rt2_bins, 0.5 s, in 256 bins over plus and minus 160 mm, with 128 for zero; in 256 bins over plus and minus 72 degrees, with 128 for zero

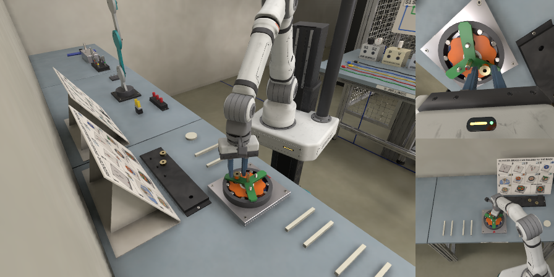R 536 103 80, 1 0 -100, 72 -69 1, 29. Camera 1033 436 619, -61 -55 -56, -65 76 -4

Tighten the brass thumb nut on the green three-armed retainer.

0 128 128 127 127 128 232 189
